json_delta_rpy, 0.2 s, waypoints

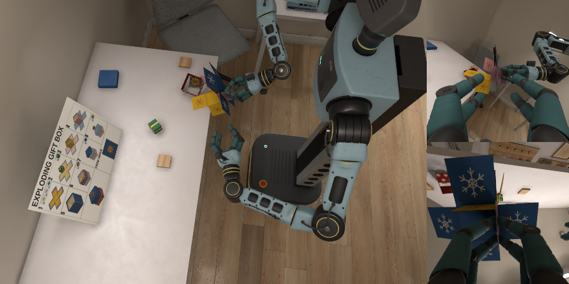R 408 -16 1022, 82 24 -51, -24 97 8, 0, tips 19 -6 130, 19 5 130, -19 7 129, -19 -4 130. L 408 173 1057, 24 -97 -7, -82 -24 51, 44, tips 18 30 131, 19 -30 131, -19 -30 131, -19 30 131. Base. Camera 419 632 2118, 2 -37 -93, -99 -12 2

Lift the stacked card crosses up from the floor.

{"right": {"position": {"x": 0.1, "y": -0.2, "z": -0.1}, "thumb": {"thumb_x": 0.4, "thumb_y": 18.8, "thumb_z": -10.1}, "index": {"index_x": 0.0, "index_y": -29.1, "index_z": -20.1}, "middle": {"middle_x": 0.0, "middle_y": -27.0, "middle_z": -18.0}, "ring": {"ring_x": 0.0, "ring_y": 27.9, "ring_z": -20.0}}, "left": {"position": {"x": 0.1, "y": -0.3, "z": 0.0}, "grip": 0.40, "thumb": {"thumb_x": 0.0, "thumb_y": 0.8, "thumb_z": -0.3}, "index": {"index_x": 0.0, "index_y": -0.3, "index_z": 0.0}, "middle": {"middle_x": 0.0, "middle_y": -0.5, "middle_z": 0.4}, "ring": {"ring_x": 0.0, "ring_y": 0.2, "ring_z": 0.1}}, "base": {"forward": 3.5, "left": -0.8, "turn_left": 0.0}}
